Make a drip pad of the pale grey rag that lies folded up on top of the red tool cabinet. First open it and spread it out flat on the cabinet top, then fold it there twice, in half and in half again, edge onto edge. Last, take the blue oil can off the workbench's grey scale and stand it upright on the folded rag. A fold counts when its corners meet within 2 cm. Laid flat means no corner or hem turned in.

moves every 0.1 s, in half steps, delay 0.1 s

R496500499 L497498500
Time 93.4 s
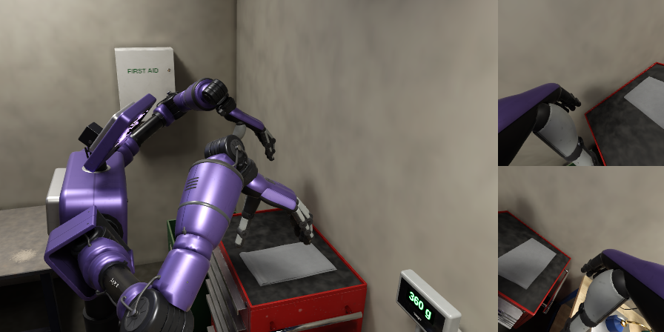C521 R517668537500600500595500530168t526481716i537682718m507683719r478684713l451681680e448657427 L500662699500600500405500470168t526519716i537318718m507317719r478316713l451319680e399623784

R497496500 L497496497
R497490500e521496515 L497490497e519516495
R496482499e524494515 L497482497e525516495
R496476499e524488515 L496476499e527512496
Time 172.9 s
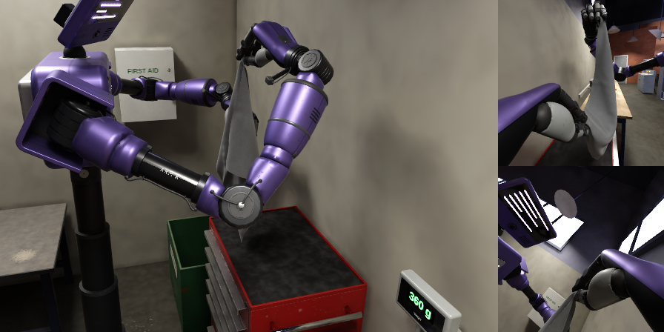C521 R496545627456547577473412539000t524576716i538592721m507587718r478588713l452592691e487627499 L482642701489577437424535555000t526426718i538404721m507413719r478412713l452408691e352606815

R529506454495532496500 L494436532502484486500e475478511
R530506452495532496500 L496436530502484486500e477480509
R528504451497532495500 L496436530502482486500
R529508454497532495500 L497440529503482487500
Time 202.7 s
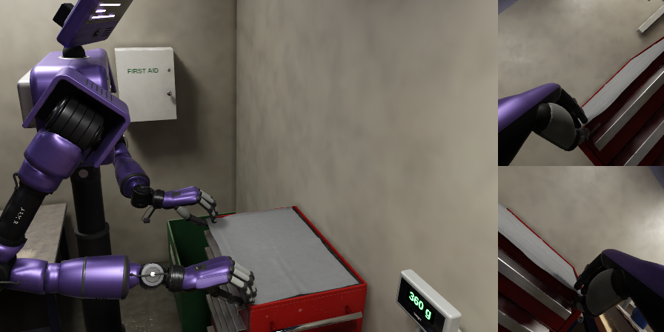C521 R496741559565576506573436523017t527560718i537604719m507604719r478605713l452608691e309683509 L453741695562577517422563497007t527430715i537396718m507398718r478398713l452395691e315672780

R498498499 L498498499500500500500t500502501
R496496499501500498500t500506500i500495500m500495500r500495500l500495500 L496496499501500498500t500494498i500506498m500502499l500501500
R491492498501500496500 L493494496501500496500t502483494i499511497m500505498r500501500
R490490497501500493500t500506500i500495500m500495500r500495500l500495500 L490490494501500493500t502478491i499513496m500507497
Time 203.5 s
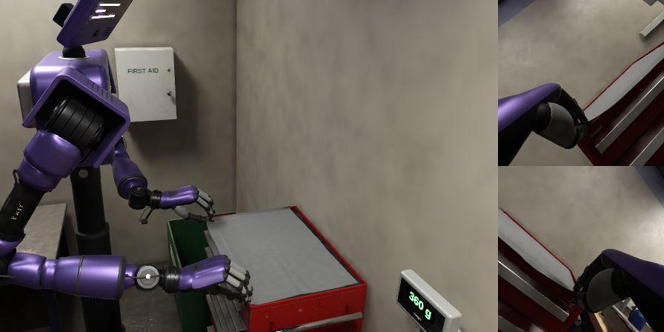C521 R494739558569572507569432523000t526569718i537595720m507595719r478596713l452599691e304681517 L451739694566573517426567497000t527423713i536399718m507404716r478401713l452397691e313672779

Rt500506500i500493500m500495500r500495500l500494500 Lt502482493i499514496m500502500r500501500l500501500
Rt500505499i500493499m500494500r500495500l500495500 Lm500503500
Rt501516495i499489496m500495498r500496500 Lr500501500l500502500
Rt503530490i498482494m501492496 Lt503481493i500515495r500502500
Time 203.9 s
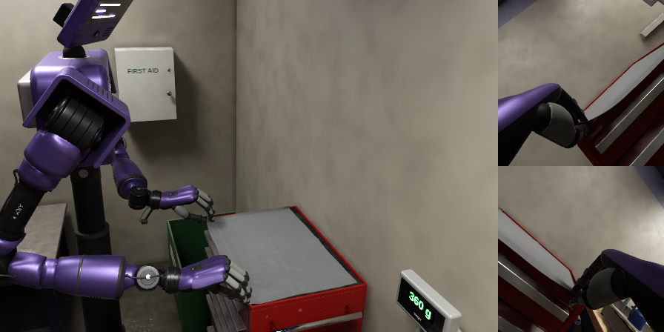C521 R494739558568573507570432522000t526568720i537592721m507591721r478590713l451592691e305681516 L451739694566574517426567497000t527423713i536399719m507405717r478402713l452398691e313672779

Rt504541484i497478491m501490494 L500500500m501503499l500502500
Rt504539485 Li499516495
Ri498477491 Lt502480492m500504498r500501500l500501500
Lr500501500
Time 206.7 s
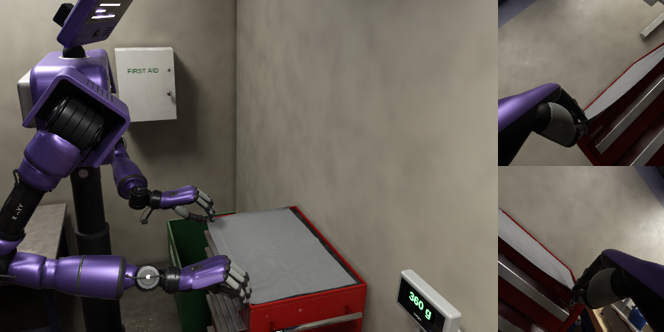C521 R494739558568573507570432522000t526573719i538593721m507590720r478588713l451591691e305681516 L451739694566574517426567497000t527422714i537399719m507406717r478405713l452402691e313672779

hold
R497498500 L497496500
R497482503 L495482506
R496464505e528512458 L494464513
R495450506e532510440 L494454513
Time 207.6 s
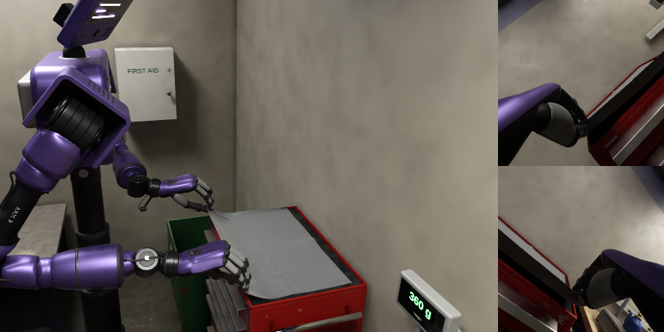C521 R494721560568573507570432522000t526573719i538593721m507590720r478588713l452591691e306679500 L450721698565574516425567497000t527422714i537399719m507406717r478405713l452402691e311665787

R494414500500498497500e558510418 L495412503
R496416499501498496500e555510434 L495412503
R496418499501498493500e540512468 L495414503501498496500
R493426499504498483500e504514527 L492424504503498487500
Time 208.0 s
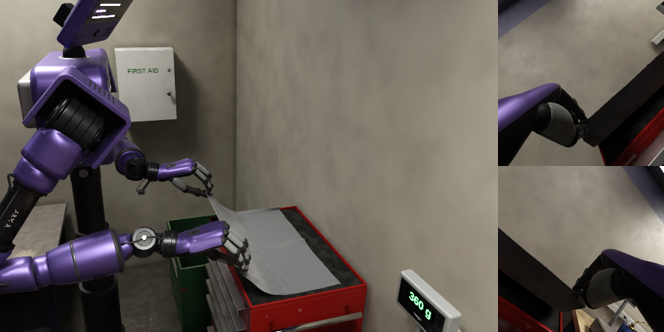C521 R493702560569572507569431522000t526573719i538593721m507590720r478588713l452591691e309676488 L449702698565574516425566496000t527422714i537399719m507406717r478405713l452402691e312660791

R491434498506500474500e470512585 L490436502505496475500
R490440497507502470500 L489440501506494471500
R490440497506502471500 L489438501506494471500e506512490
R494444498506502474500 L492442501505496473500e512510492
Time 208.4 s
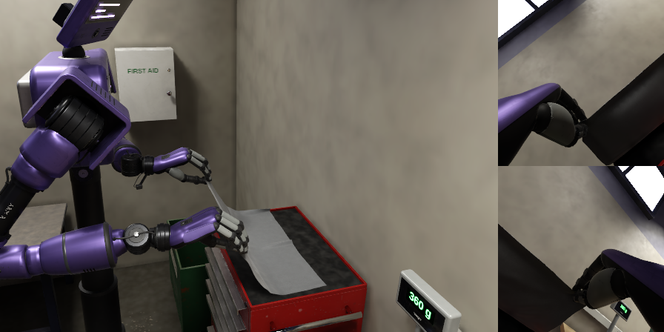C521 R492686561582557511554418519000t526573719i538593721m507590719r478588713l452591691e296673511 L448686699577560521439579496000t527422714i537399719m507406717r478405713l452402691e309661789

R498466496506502484500 L497466500504496483500e514508496
L498492499502498494500
hold
hold
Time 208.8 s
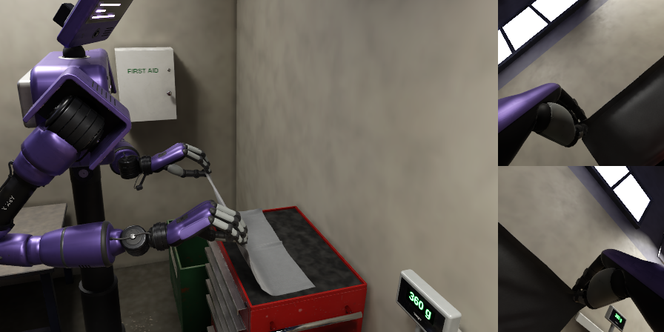C521 R492681560585551512549414517000t526573719i538593721m507590719r478588713l452591691e293672522 L448681699581554523445584497000t527422714i537399719m507406717r478405713l452402691e309662788

hold
L496500502
hold
hold
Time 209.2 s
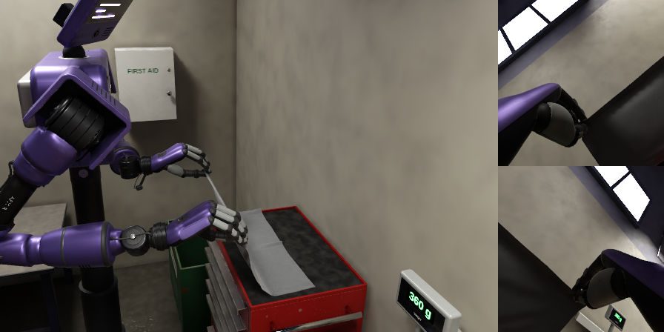C521 R492681560585551512549414517000t526573719i538593721m507590719r478588713l452591691e293672522 L448681699581554523445584497000t527422714i537399719m507406717r478405713l452402691e309662789

hold
hold
hold
hold
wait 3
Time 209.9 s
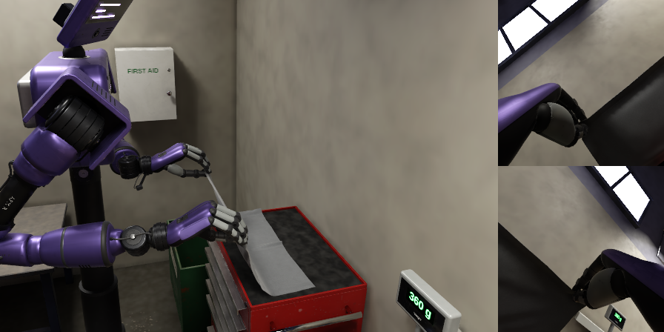C521 R492681560585551512549414517000t526573719i538593721m507590719r478588713l452591691e293672522 L448681699581554523445584497000t527422714i537399719m507406717r478405713l452402691e309662788

hold
hold
Lm501504499
hold
hold
Li499518494m500504498l500501500
hold
Lt502479492r500501500
hold
Lm501505498
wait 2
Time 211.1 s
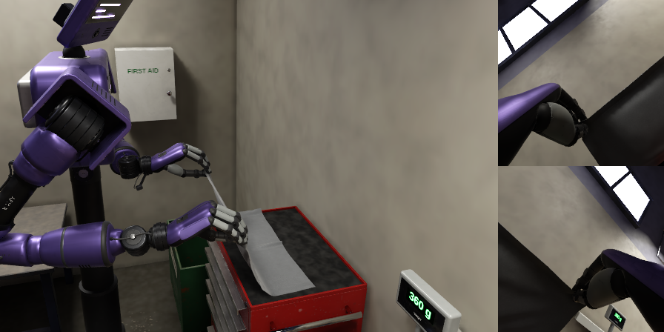C521 R492681560585551512549414517000t526573719i538593721m507590719r478588713l452591691e293672522 L448681699581554523445584497000t527422714i537399720m508406718r478406713l452402691e309662788

Ll500501500
Lt502479491
hold
hold
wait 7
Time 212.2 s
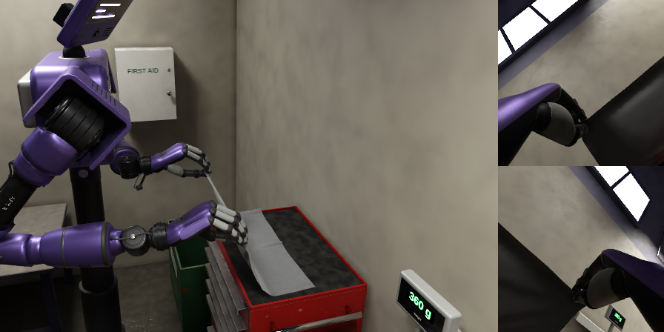C521 R492681560585551512549414517000t526573719i538593721m507590719r478588713l452591691e293672523 L448681699581554523445584497000t527422714i537399720m508406718r478406713l452403691e309662789

hold
hold
hold
hold
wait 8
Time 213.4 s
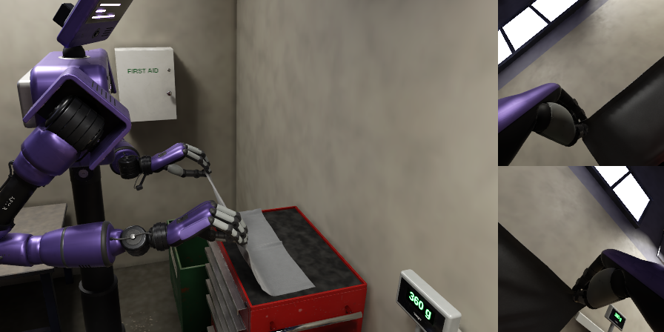C521 R492681560585551512549414517000t526573719i538593721m507590719r478588713l452591691e293672523 L448681699581554523445584497000t527422714i537399720m508406718r478406713l452403691e309662789

hold
hold
hold
hold
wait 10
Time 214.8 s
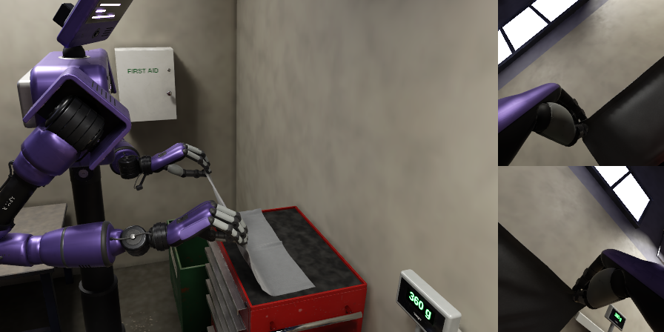C521 R492681560585551512549414517000t526573719i538593721m507590719r478588713l452591691e293672523 L448681699581554523445584497000t528422714i537399720m508406718r478406713l452403691e309662789

hold
hold
hold
hold
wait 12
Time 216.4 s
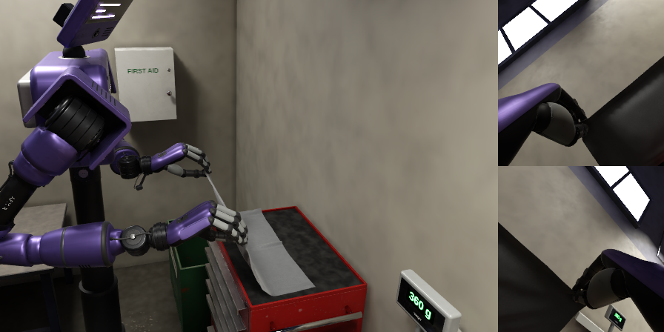C521 R492681560585551512549414517000t526573719i538593721m507590719r478588713l452591691e293672523 L448681699581554523445584497000t528422714i537399720m508406718r478406713l452403691e309662789

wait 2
R519506508498502506500 L516508509498500506500
R541510519495502512500 L537516518494500513500
R554510522494502513500 L550518521491500516500
R553508524493502512500 L552516522491498516500
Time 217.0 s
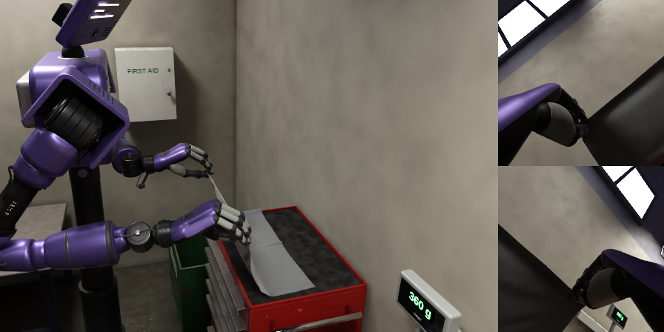C521 R498683563582556509554418517000t526573719i538593721m507590719r478588713l452591691e306680507 L454684702577560521440580494000t528422714i537399720m508406718r478406713l452403691e313661790

R546506526491502514500e667566397 L543514523493500518500e554486514
R543504526490506515500e685558404 L539512522495500519500e557480519
R539504519487508518500e673552447 L536508520493502518500e551480517
R534506516486510520500e652550497 L530506514494502516500e542484515
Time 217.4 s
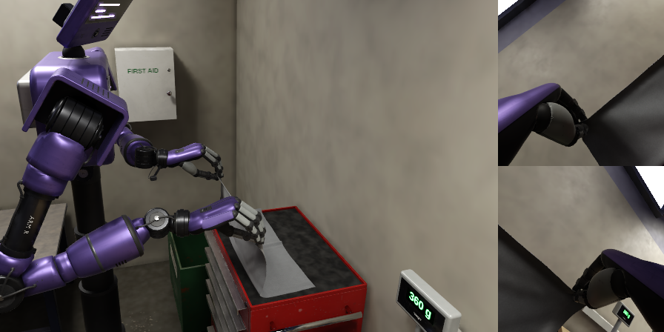C521 R508685568576565503564425519000t526573719i538593721m507590719r478588713l452591691e327689493 L462688705568571518429570491000t528422714i537399720m508406718r478406713l452403691e320659792

R527504518486510522500e641548527 L522506514496502515500e542484512
R523500516486508522500e645542536 L518506513494500513500e542484512
R521502512494500523500e642528512 L518506513494500516500
R522508502498492524500 L518506510496502517500
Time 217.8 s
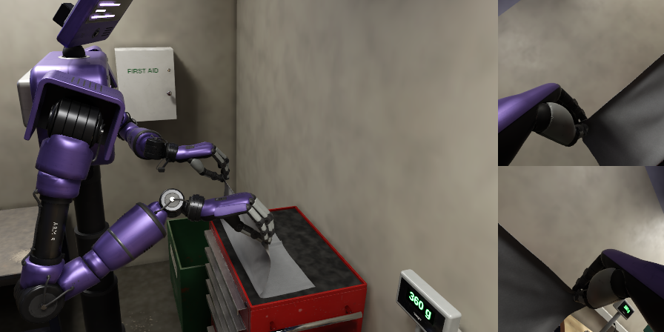C521 R514687571562578489578440519000t526573718i538593721m507590720r478588713l452591691e357698496 L468691708557581513419558488000t528422714i537399720m508406718r478406713l452403691e329654796

R520508498502488525500 L516504506496502517500
R518506500502488525500 L513504506495500519500
R517504501502488525500 L514506509495500519500
R522506502501490524500 L519508511495502519500
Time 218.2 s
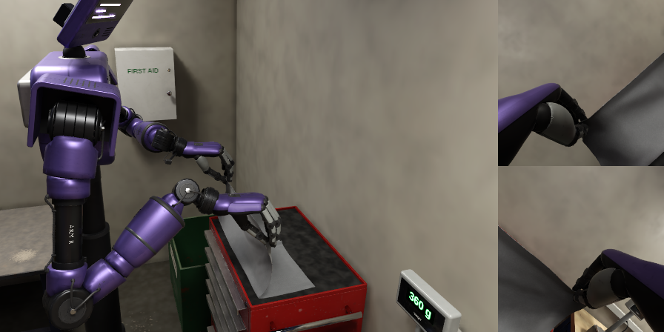C521 R518691572546588494586456525000t526574718i538594721m507591720r478588713l452591691e377698491 L472693709544590509411544488000t528422714i537399720m508406718r478406713l452403691e336651798

R533518507498494527500 L529518512494502523500
R543530510493498530500 L538526514492500528500
R550534516489500532500 L543530518490500528500
R550534518489502532500e638484566 L544532519490500528500e571480497
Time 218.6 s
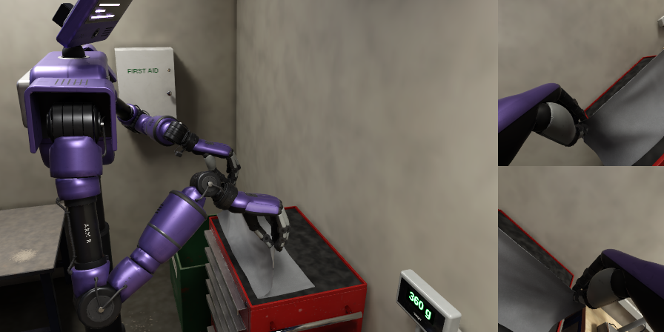C521 R524697574526596493592477530000t526574718i538594722m507591720r478588713l452591691e400697497 L477699711525597504404525487000t528422714i537399720m508406718r478406713l452403691e348647798

R548534517490502531500e638472551 L543530518490500528500e572480492
R548534514490500531500e625468550 L542528515489500525500e570486485
R549538513493500530500e613468561 L542530515489500525500
R550540516493500530500e599468565 L544534516489500525500
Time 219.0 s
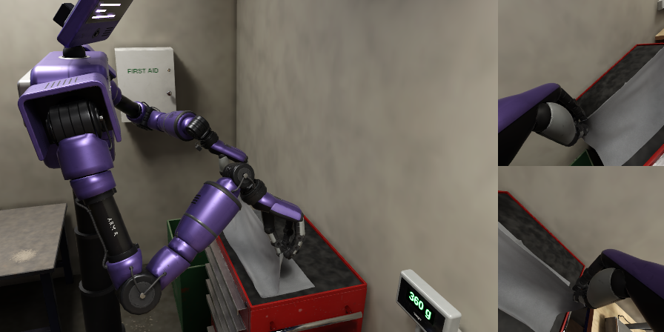C521 R533706576501599484595504530000t526574718i538594722m507591720r478588713l452591691e424692507 L485707713501600496401500488000t527422714i537399720m508406718r478406713l452403691e362643796

R544540516494500523500 L543536518491498524500m500505498
R538536514496500515500 L541536516492498519500
R529536509498500509500 L534534513494498513500
R528536508499500507500 L527532512497498510500i498519494
